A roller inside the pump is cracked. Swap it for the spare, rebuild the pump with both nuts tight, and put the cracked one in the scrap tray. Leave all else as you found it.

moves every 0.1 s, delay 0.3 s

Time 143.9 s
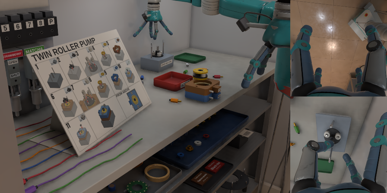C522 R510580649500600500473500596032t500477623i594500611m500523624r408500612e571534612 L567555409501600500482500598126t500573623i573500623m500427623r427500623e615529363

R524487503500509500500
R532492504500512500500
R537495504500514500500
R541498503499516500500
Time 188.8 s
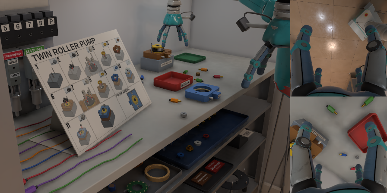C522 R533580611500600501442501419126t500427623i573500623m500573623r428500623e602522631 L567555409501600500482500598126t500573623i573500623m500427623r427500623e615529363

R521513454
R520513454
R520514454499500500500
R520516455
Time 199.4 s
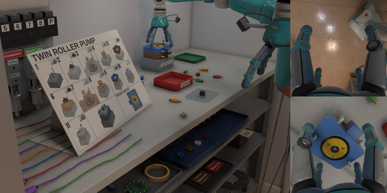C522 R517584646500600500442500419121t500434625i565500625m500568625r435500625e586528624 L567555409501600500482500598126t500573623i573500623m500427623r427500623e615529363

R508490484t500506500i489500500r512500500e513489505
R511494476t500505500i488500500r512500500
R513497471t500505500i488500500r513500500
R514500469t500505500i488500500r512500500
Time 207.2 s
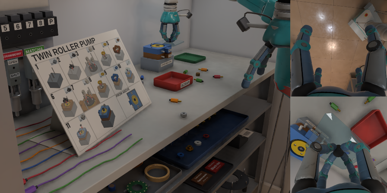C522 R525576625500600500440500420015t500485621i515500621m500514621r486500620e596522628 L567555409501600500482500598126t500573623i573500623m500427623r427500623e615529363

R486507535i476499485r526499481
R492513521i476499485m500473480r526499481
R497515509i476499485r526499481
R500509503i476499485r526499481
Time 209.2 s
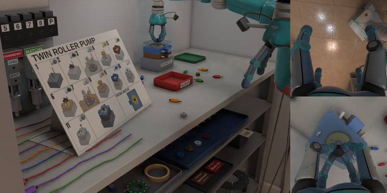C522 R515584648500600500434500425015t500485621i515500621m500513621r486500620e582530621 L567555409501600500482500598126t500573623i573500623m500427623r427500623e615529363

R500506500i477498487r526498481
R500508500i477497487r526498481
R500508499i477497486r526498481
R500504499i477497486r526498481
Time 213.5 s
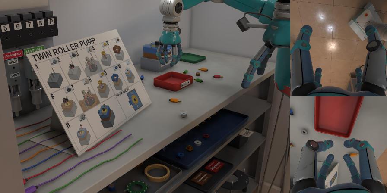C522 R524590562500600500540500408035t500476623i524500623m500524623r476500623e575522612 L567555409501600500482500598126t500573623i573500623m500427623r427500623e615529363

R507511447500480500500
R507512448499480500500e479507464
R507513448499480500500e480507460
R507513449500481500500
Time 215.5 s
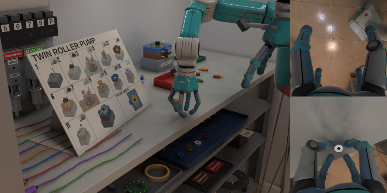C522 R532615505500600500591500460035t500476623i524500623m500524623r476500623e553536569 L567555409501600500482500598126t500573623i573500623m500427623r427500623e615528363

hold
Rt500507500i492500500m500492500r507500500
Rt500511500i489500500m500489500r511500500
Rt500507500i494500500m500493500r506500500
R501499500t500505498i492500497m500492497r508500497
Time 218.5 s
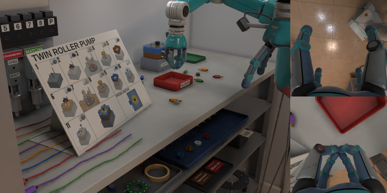C522 R529591562500600499587500450004t500491621i507500621m500508621r492500620e577523614 L567555409501600500482500598126t500573623i573500623m500427623r427500623e615529363

Rt500491503i514500505m500509503r488500504
Rt500474506i536500506m500528506r459500506
Rt500454504i563500497m500545504r440500499
Rt500455499i565500486m500549497r433500485
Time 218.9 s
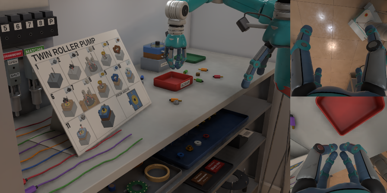C522 R529591562500600499587500450015t500485624i515500624m500514624r485500624e577523614 L567555409501600500482500598126t500573623i573500623m500427623r427500623e615529363

Rt500467494m500536494
Rt500482494r477500487
Rt500491497i511500492m500509497r491500494
Ri509500493r494500495
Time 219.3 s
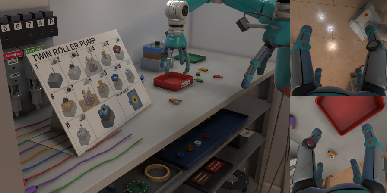C522 R529591562500600499587500450115t500435626i581500619m500564626r417500619e577523614 L567555409501600500482500598126t500573623i573500623m500427623r427500623e615529363

Rt500499500r494500495
Rt500511500i505500496m500492500
R501500498t500513500m500488500
R501501496501499500500t500511500i501500499m500489500
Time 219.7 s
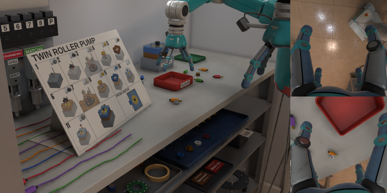C522 R529591562500600499587500450126t500426623i594500610m500572623r406500611e577523614 L567555409501600500482500598126t500573623i573500623m500427623r427500623e615529363

R501502495t500508499m500490499
R501502495500499500500t500506500m500490500
R501502494500499500500t500506500m500489500
R501503492500498500500t500506500m500488500
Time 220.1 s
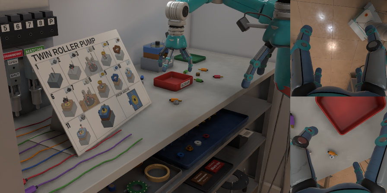C522 R529592561500600500587500451104t500441623i596500608m500559624r404500609e575523613 L567555409501600500482500598126t500573623i573500623m500427623r427500623e615529363

R500504491500498500500t500507500m500489500
R500504490500498500500t500507500m500489500
R501503489500498501500t500507500m500488500
R501504488500498501500t500507500m500488500
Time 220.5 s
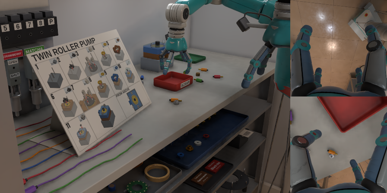C522 R529594557500600500588500453083t500449623i596500608m500545623r404500609e573524611 L567555409501600500482500598126t500573623i573500623m500427623r427500623e615529363

R501504488500497500500t500507500m500487500
R501504487500497500500t500511500m500488500
R501504487500497500500t500512500m500494500
R501504487499497500500t500512500m500495500
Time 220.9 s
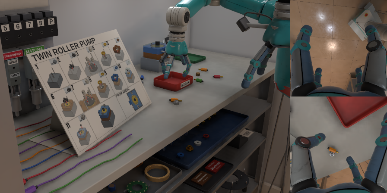C522 R529596552500600500590500456061t500458623i596500608m500532624r404500609e571525608 L567555409501600500482500598126t500573623i573500623m500427623r427500623e615529363

R501503487499498500500t500510500m500498500
R501504487500498500500t500504499i499500501m500490497
R501504487500497500500t500503500i501500500m500499500
R501504486500497500500t500505498i499500501m500494497e493501489
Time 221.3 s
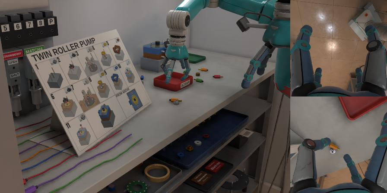C522 R529598546500600500592500460039t500472623i596500608m500525624r404500609e568527604 L567555409501600500482500598126t500573623i573500623m500427623r427500623e615529363

R501503487500497500500t500512496i495500504m500487494r502500502e494499489
R501503487500497501500t500502501i500500499m500503501r500500499
R501504487500498501500t500498502
R501504488500498500500i504500497
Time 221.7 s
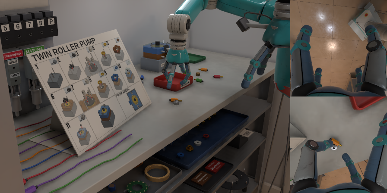C522 R529600541500600500593500464024t500479621i594500611m500517621r404500609e565527599 L567555409501600500482500598126t500573623i573500623m500427623r427500623e615529363

R501503489500498500500r497500497
R501503490500498500500i503500497r497500497
R501504491500498500500
R501504493500498500500
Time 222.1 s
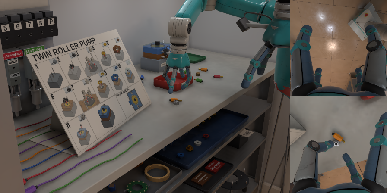C522 R529603535500600500595500467032t500477623i594500611m500523623r407500611e562528595 L567555409501600500482500598126t500573623i573500623m500427623r427500623e615529363

R501503494
R501503495500499500500
R501503496
R501503498
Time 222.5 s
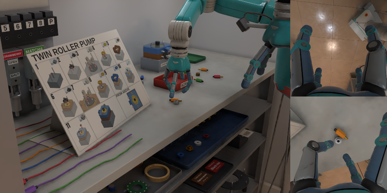C522 R529605532500600500595500470032t500477623i596500609m500523623r407500612e560530592 L567555409501600500482500598126t500573623i573500623m500427623r427500623e615529363

R501502499
R500501500
hold
hold
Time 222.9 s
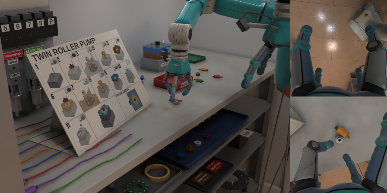C522 R529607531500600500595500470032t500477623i596500609m500523623r407500612e560531591 L567555409501600500482500598126t500573623i573500623m500427623r427500623e615529363

hold
R501503504500495500500
R501509507499492500500
R500517505499495500500
R501522502
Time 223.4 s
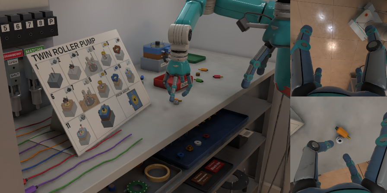C522 R528607531500600500596500471032t500477623i596500609m500523623r407500612e560532592 L567555409501600500482500598126t500573623i573500623m500427623r427500623e615529363

R501518500
R501510500e498502496
R501504500e499498497
Re499501498
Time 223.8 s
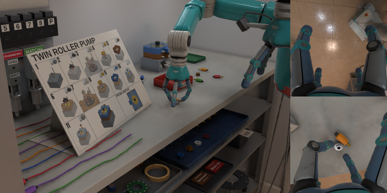C522 R528615532500600500597500477032t500477623i596500609m500523623r407500612e559536592 L567555409501600500482500598126t500573623i573500623m500427623r427500623e615529363

R501502501
hold
Rt500499500
R501500502
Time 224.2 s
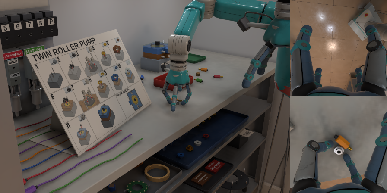C522 R528616532500600500597500477032t500477623i596500609m500523623r407500612e559536592 L567555409501600500482500598126t500573623i573500623m500427623r427500623e615529363

R501498502
hold
R501499501
Rt500504500m500496500
Rt500509500m500492500
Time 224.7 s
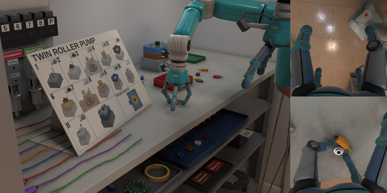C522 R528616533500600500597500477033t500477623i596500609m500523623r407500612e559536592 L567555409501600500482500598126t500573623i573500623m500427623r427500623e615529363

Rt500504499i499500501m500494498r497500498
Rt500504498i496500503m500492497r500500499
Rt500504498i495500504m500493497r502500501
Ri495500504r505500503
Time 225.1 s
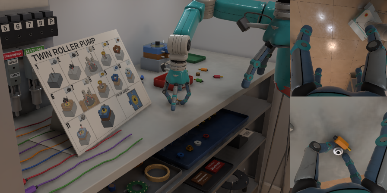C522 R528616533500600500597500477021t500483623i596500609m500518623r407500611e559536592 L567555409501600500482500598126t500573623i573500623m500427623r427500623e615529363

Ri496500503r505500504
Ri495500503
Ri495500503r504500503
Rr505500503
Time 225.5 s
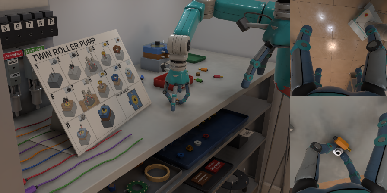C522 R528617533500600500597500477016t500484622i590500613m500514621r411500614e559536592 L567555409501600500482500598126t500573623i573500623m500427623r427500623e615529363

R501496500
R501492500i499500501r503500502
R501489500
R501489500i498500501
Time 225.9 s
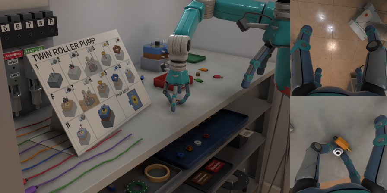C522 R528616533500600500597500477016t500484622i586500616m500514621r416500617e559535592 L567555409501600500482500598126t500573623i573500623m500427623r427500623e615529363

R501492500
Ri498500502
hold
hold
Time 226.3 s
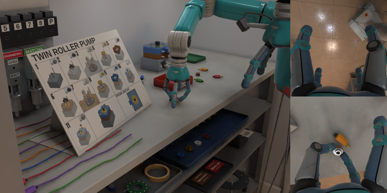C522 R529613533500600500597500477016t500484622i584500617m500514621r417500618e560534593 L567555409501600500482500598126t500573623i573500623m500427623r427500623e615529363

R501499495500493500500
R501498490500486500500
R502498485500482500500
R503498483500479500500
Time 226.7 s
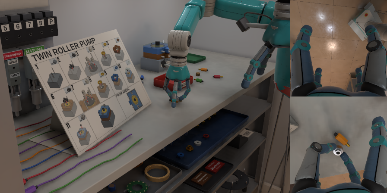C522 R529612532500600500598500481016t500484622i584500618m500514621r417500618e559534592 L567555409501600500482500598126t500573623i573500623m500427623r427500623e615529363

R504498481500476501500
R503498480500475501500
R503498479500474500500e494501481
R504498478501473501500e495499481
